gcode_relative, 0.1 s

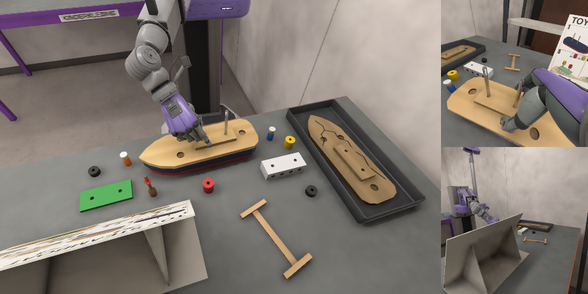R 678 -48 100, -8 48 -88, 99 16 0, 40, tips 15 7 122, 15 88 122, 6 36 86, -8 30 76, -18 31 66. Base. Camera 1102 -80 574, -61 11 -79, 17 99 1

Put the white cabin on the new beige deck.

G91 G1 X-0.8 Y0.9 Z13.6 A0.0 B0.0 C0.0 S40.0
M100 (little) 0.0 0.7 3.6
